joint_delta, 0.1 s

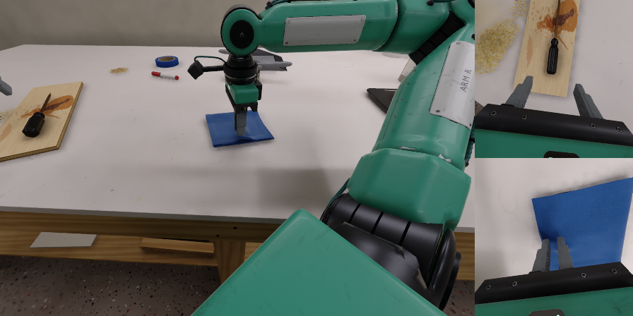R joints -20 117 40 125 120 -88 -12, 412 -334 36, 0 0 -100, 88 -48 0, 13. L joints 118 25 -93 80 93 -78 39, 719 76 152, 50 -16 -85, -31 -95 0, 70. Torso joints 409. Camera 116 -57 306, 54 -50 -68, -67 -74 0

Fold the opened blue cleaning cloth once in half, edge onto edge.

R487487501509483504505500 L499501500501499501501500 T501
